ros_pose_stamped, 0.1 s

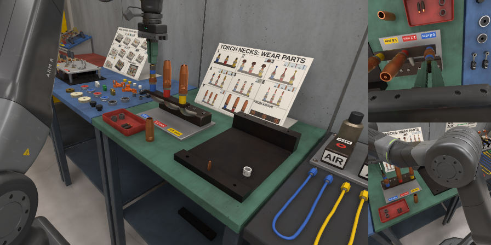R 652 239 224, 0 0 -100, 17 98 0, 7. Base. Camera 56 -346 390, 73 52 -45, 60 -80 5
pose: {position: {x: 0.6524, y: 0.2385, z: 0.2239}, orientation: {x: -0.087, y: -0.996, z: -0.001, w: 0.002}}
gripper: {position: 0.0070}
base: {forward: 0.0000, left: 0.0000, turn_left: 0.000}

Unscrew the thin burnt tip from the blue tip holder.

pose: {position: {x: 0.6528, y: 0.2376, z: 0.2248}, orientation: {x: 0.113, y: -0.994, z: 0.000, w: 0.001}}
gripper: {position: 0.0210}
base: {forward: 0.0002, left: 0.0000, turn_left: 0.000}
